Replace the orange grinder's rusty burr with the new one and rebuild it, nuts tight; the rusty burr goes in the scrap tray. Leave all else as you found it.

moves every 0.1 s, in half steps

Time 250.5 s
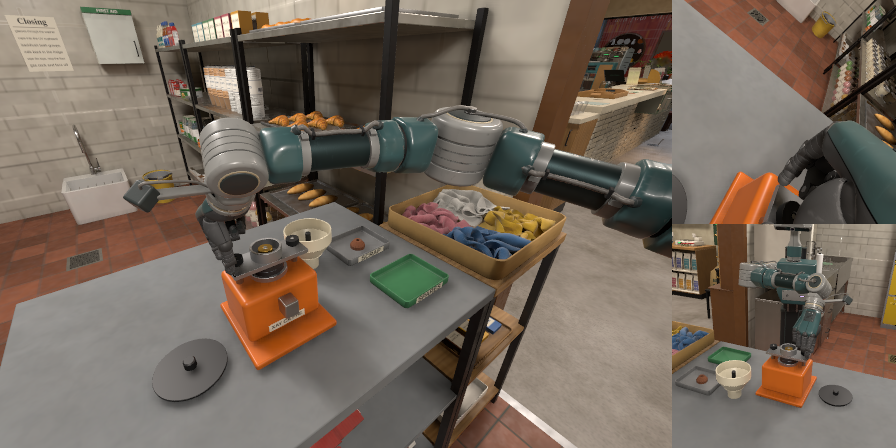C528 R452575353501600500439501579020t516522624i515570626m506544574r490540566l479539560e546528363

R543498473t502504500
R541496511t498500500
R539498526
R546500528
R536498512i499490498
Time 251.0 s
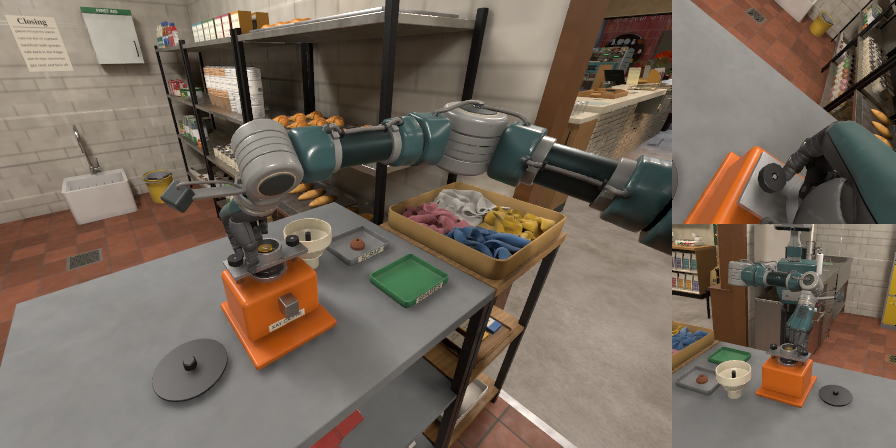C528 R462574356500600500439500579020t515524624i515573626m506544574r490540566l479539560e553527372

Ri500491498
Ri500498500
hold
R500500500
hold
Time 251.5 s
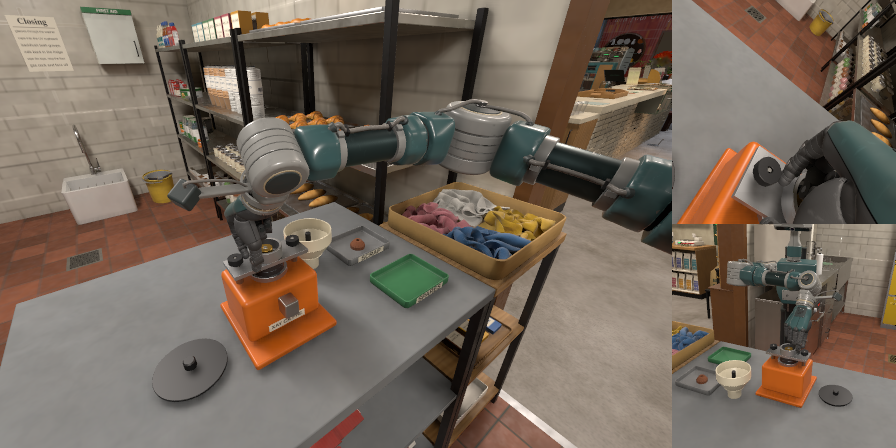C528 R463574356500600500439500579018t515524624i515570625m506544574r490540566l479539560e554527373

Ri500501500
R501498499i500501500
Ri500500499
Ri500499500
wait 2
R478500526
R458500549
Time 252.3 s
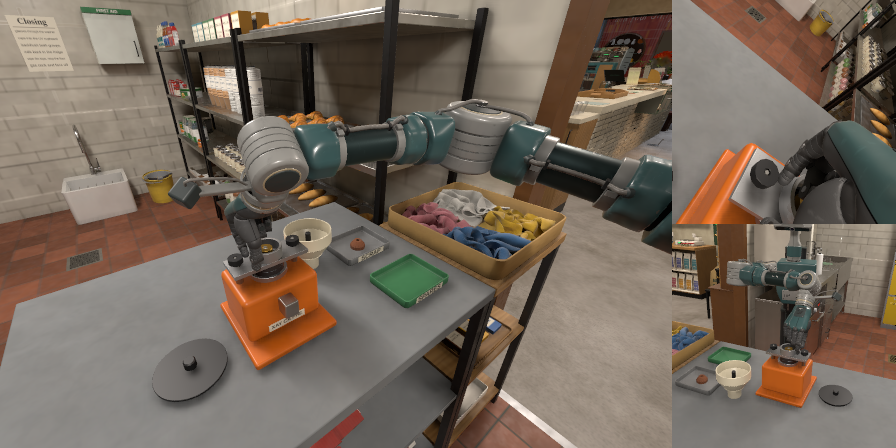C528 R461574358500600500439500579018t515524624i515570626m506544574r490540566l479539560e554528372

R456500526
R465500486
R465500467t501500500
R465500464t507501501e470498457
R491500447t513505501
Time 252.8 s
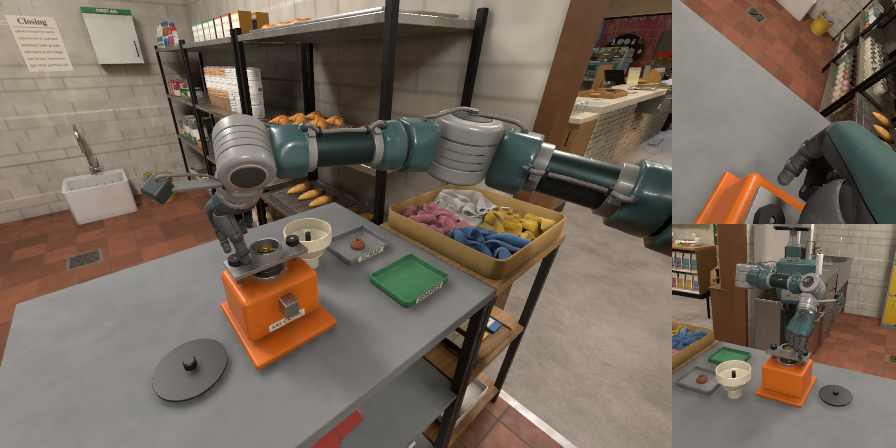C528 R452574359501600500439501579028t503514624i515570626m506544574r490541566l479539560e547529364

R522500440t517511500
R540500470t507507499
R541496511t500501500
R540498528t497499500
R543500534t496499500
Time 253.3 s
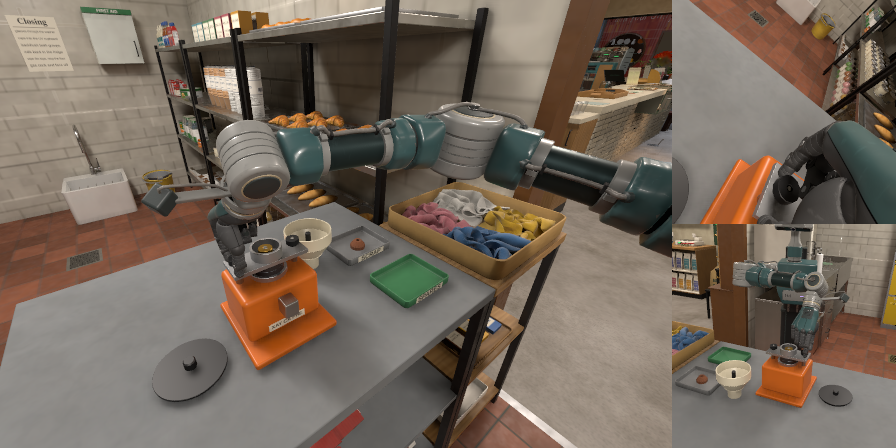C528 R458574354500600500438500579022t517524624i516578626m506544574r490540566l479539560e551528370

R513498540t498499500i499491499
R472498549e490504490
R456502523i500499500
R461502485
R465498470
